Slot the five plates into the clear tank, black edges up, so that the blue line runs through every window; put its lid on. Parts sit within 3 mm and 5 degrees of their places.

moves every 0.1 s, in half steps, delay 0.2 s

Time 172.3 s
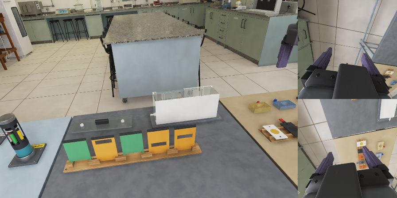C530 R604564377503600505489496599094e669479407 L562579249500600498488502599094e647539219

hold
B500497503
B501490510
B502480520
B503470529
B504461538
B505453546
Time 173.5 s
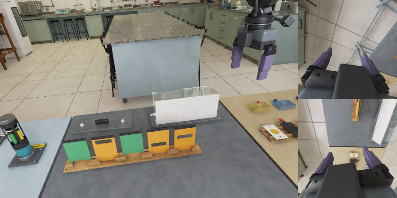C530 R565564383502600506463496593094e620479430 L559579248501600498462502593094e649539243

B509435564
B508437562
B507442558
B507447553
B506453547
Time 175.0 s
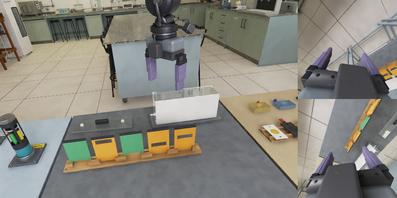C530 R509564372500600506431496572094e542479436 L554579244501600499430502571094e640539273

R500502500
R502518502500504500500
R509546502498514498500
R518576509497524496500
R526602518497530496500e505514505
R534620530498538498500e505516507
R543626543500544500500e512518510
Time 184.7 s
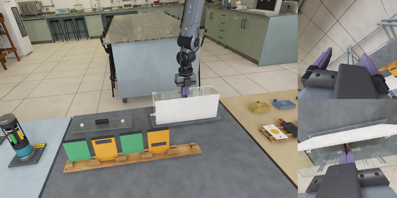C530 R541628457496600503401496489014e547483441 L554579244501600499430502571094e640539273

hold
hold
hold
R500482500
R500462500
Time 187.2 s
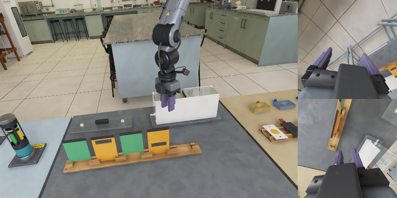C530 R512612408501600506445496583030e543478437 L554579244501600499430502571094e640539273

R470508449500536500500
R468514451500534502500
R471522455500534502500e512584488
R477528464500532500500e511580482
R488526478500524500500
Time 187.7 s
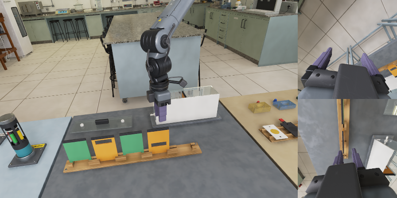C530 R502615394502600505476496597030e546498436 L554579244501600499430502571094e640539273

R494520491500514500500
R498512498
R500506500500502500500
hold
hold
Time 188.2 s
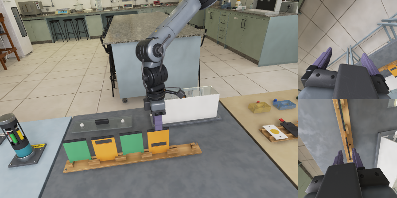C530 R501620392503600504489496599030e547506433 L554579244501600499430502571094e640539273

hold
R502516500
R502534500500500500484
R502542500
R500538500
R498522500
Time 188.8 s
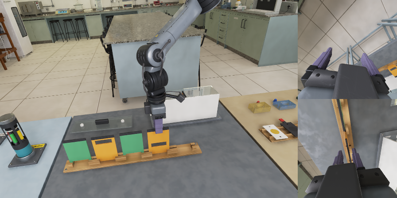C530 R501627392504600504489496599030e548511431 L554579244502600499430502571094e640539273

hold
hold
R502500500500500502486
hold
hold
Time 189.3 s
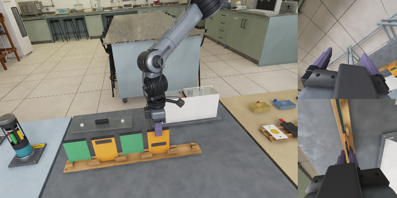C530 R501628391503600505489496599005e548513430 L554579244501600499430502571094e640539273

hold
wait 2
R498486500
R498468500500502498500
R498448502500500498500
R501434504500496500500
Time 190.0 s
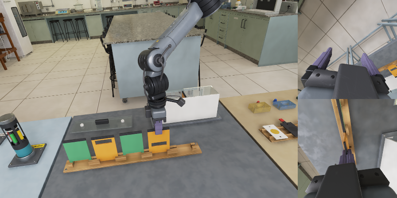C530 R501625391503600504490496599004e548511431 L554579244502600499430502571094e640539273

R501428508500484502500
R501430514500472500500
R502436522500466500500
R506442529500464502500
R509450535498464502500
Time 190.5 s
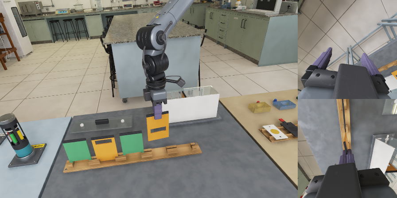C530 R501606395501600505471495596004e544490437 L554579244501600499430502571094e640539273

R509456539498464500500
R508460545498464500500
R508462551498466500500
R508466555498466500500
R510472555498464502500
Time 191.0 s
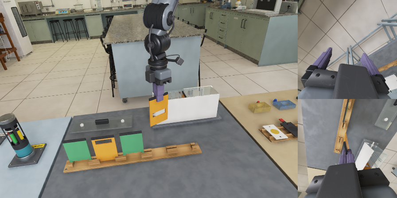C530 R504594406498600504440496580004e541460431 L554579244501600499430502571094e640539273

R510478555500464502500
R509482557500464502500
R511484559498464500500
R513486561498466500500
R511492561498466502500
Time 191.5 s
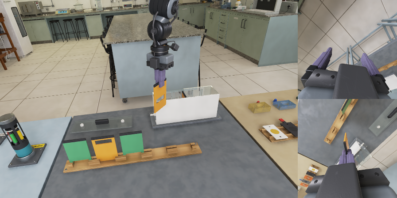C530 R508588422496600501416496555004e542449428 L554579244501600499430502571094e640539273

R511494561498464500500
R511496561498464500500
R509498561498464500500
R513500561498464500500
R513500561498466500500
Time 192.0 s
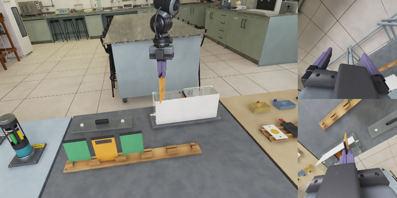C530 R512586439495600498403496523004e543448429 L554579244501600499430502571094e640539273

R511504559500468500500
R508506551500470500500
R506510533498476500500
R503512518500484500500
R501510508
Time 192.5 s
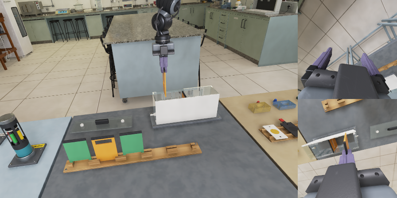C530 R515588454497600495400496493004e543452430 L554579244501600499430502571094e640539273

R500502502500498502500
hold
R500500500
hold
hold
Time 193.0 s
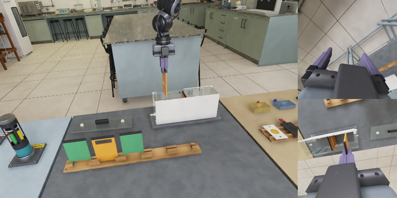C530 R515589455496600495401495490004e542453431 L554579244501600499430502571094e640539273

hold
R500506502500500498500
R500512502
R498512502
R499510504
R500508508
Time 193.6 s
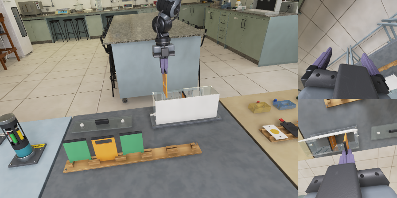C530 R515591455497600495401496490004e542456432 L554579244501600499430502571094e640539273

R500510508
R499512504502500500500
R500514500506500501500
R501520494513500502500
R502528489514500501500
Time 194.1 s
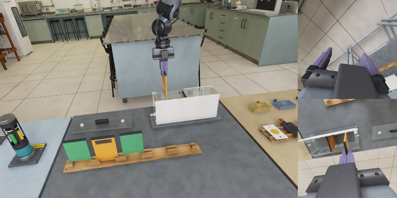C530 R515594456497600495401496490004e542458433 L554579244501600499430502571094e640539273

R501540494511500502500
R502552498
R502568500
R500580500
R500582500
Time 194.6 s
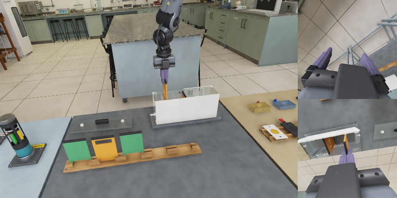C530 R515605454496600502401496489004e542469435 L554579244502600499430502571094e640539273

R500574500
R502556502
R502538502
R502522502
R502512502502500500520
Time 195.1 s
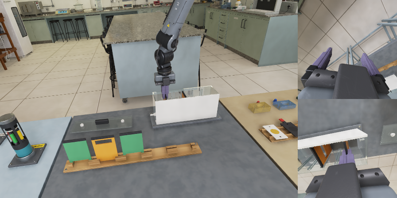C530 R515625454495600502401496489004e547488440 L554579244501600499430502571094e640539273

R502506502
hold
hold
hold
hold
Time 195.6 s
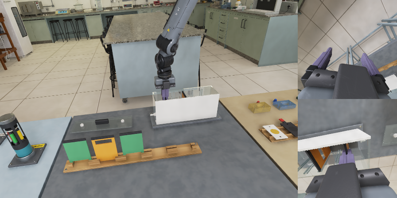C530 R515628454496600503401496489011e548490440 L554579244501600499430502571094e640539273

hold
hold
hold
R498482498
R498462498
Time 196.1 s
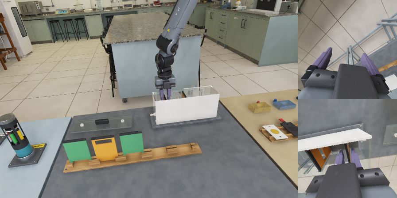C530 R516628454496600503401496489024e548490440 L554579244501600499430502571094e640539273

R493446497
R492440487498504498506
R480450467498514498500
R470466451498524500500
R467484443496532501500
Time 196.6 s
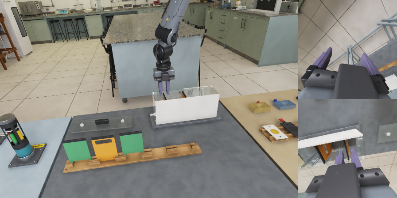C530 R513614451496600503400496494024e544475437 L554579244501600499430502571094e640539273

R469496445496536499500
R470500447496536499500
R468500447496536501500
R466500449496536501500
R466502449496536501500
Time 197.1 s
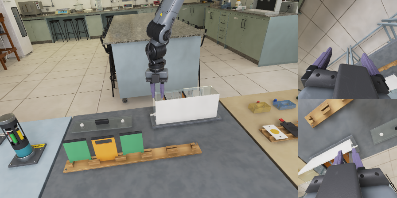C530 R503612435496600501404496527030e543477437 L554579244502600499430502571094e640539273

R468502447496536503500
R470500447496536503500
R470498449496536503500
R470498449496536503500
R470498449496536503500
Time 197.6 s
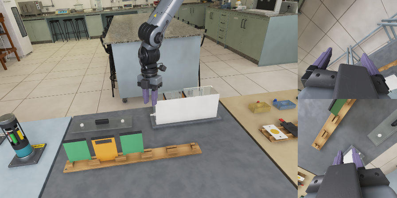C530 R494612420494600499420496559030e544484437 L554579244502600499430502571094e640539273

R468500449496536503500
R466502449498536502500
R468502449498536502500
R468502449499536504500
R468502449499536504500e501550482
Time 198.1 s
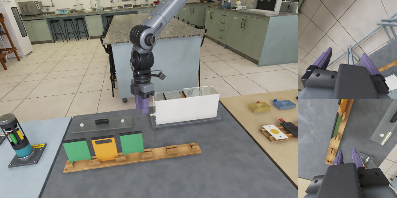C530 R484612405491600499445496584030e544494435 L554579244502600499430502571094e640539273

R468504449499536504500
R468508451499536504500
R469516455499534504500
R477524462499530504500
R487526476500524502500
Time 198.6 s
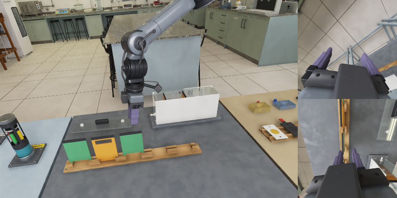C530 R475614392487599501477496597030e543508427 L554579244501600499430502571094e640539273

R496520489500516502500
R497512496
R500506500500502500500
hold
hold
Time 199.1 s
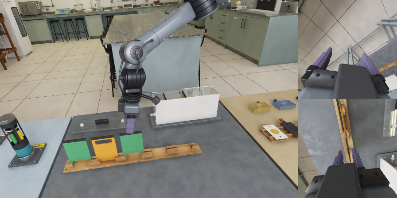C530 R473619388486599503490496599030e543514423 L554579244501600499430502571094e640539273

R500500500
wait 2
R500518500
R502536500500498500484
R504542497
R500536500
R498522500
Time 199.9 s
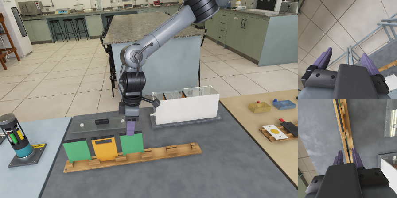C530 R473624388487599502490496599030e543518420 L554579244502600499430502571094e640539273

R500508500
hold
R500498502500500502486
hold
R500500500
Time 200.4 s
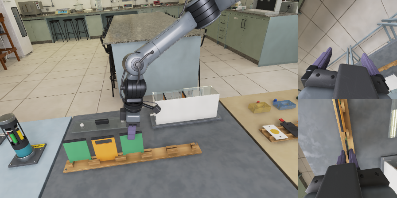C530 R473628388486599502489496599008e544519419 L554579244501600499430502571094e640539273

hold
hold
hold
R500484500
R500466500500502500500
R500446500
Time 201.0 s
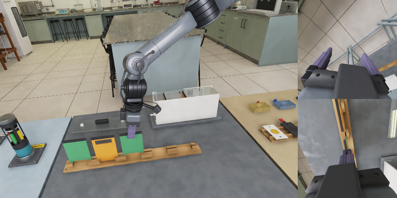C530 R473627388486599503490496599004e544519420 L554579244502600499430502571094e640539273

R500430500500496500500
R506420509500484500500
R512414518500474500500
R520422529498468500500
R527432536498466500500
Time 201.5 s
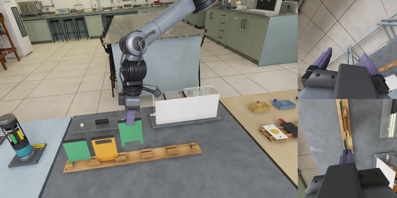C530 R475607390485599501480495598004e543504430 L554579244501600499430502571094e639539273

R532444541498464502500
R537454544498462502500e490352500 Le500500502
R542460549498462500500e493366485
R541464555498464500500
R544472561498464500500
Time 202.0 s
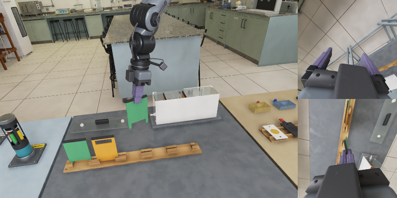C530 R485592401484598495447496585004e542467435 L554578244501600499430502571094e640539274

R546480561498464500500
R548484560498464500500
R546486561498464502500
R546490563498464502500
R548492562498464500500
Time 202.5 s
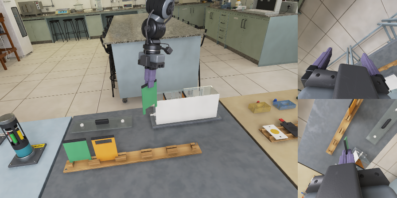C530 R498586418486598488421496562004e545451432 L554579244501600499430502571094e640539274

R548494562498464500500
R546496563498464502500
R548500562498464500500e498504498
R549502564500466500500e496508499
R549502564498466500500e496514503
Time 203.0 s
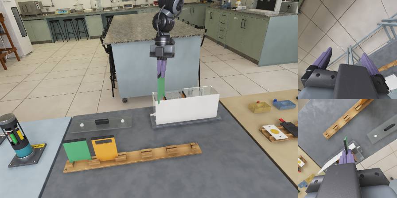C530 R512585436490598482405496530004e546448432 L554579244501600499430502571094e640539274

R546502563498464500500
R544504561498466500500
R541506553498470500500
R529512537500476500500
R516514519500484500500
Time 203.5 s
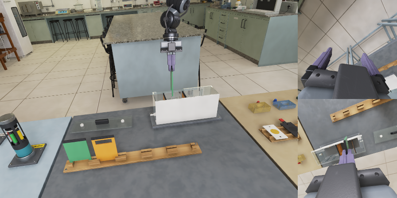C530 R525586453497597478400496498004e545453434 L554579244501600499430502571094e640539274

R505510507
R503502504500498500500
R500500502
hold
hold
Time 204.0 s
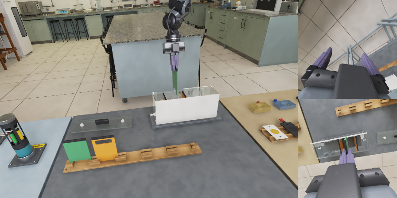C530 R528588456498597477401496491004e545456435 L554579244501600499430502571094e640539274

hold
R498508500
R498516502500498500500
R501516504
R501510506
R500508508
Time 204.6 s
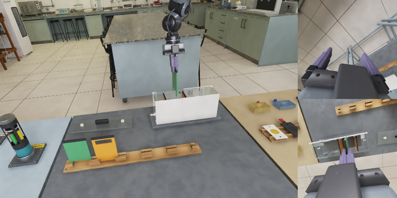C530 R528591457499597477401496490004e545459436 L554579244502600499430502571094e640539274

R498510509
R498512502504500501500
R502514498508500500500
R503518493512500500500
R502526491513500502500
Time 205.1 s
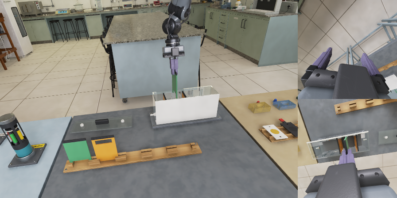C530 R528594457498598479401496490004e545461436 L554579244501600499430502571094e640539273

R500540492509500502500
R501554496504500501500
R502570498
R500582500
R502584500
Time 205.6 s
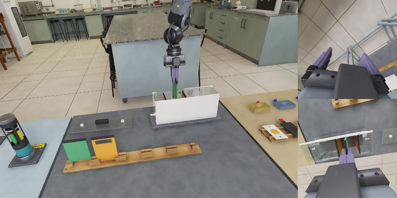C530 R528607455497599486401496489004e545469438 L554579244501600499430502571094e640539274

R502576500
R502556502
R502538500
R500522500
R500512500500500500520
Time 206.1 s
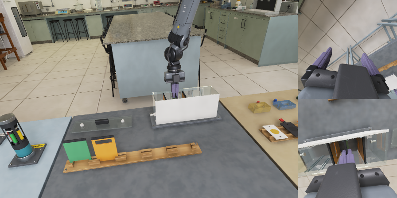C530 R528626455497599486401495490004e548487441 L554579244501600499430502571094e640539274

R500506500
hold
hold
R500500500500500500500
hold
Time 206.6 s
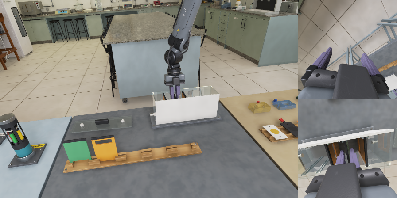C530 R528628455497599486401496490024e549489441 L554579244502600499430502571094e640539274

hold
hold
R500482500
R498462500
R493444497
R488438488500502500506
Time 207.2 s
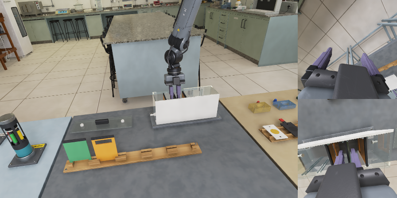C530 R528625455497599486401496490024e548485441 L554579244502600499430502571094e640539274

R466452470498512498500
R444470449496522499500
R436486443494530499500
R436496443492536500500
R438498442492536501500
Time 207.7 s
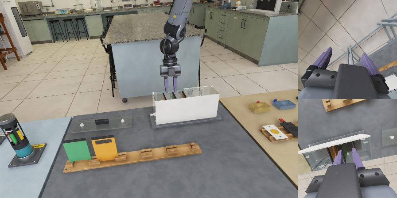C530 R519612447495599485400496502030e545474439 L554579244501600499430502571094e640539274

R438498440492536501500
R436500443494536501500
R435500445494536503500
R435500445494536503500
R435498445494536503500
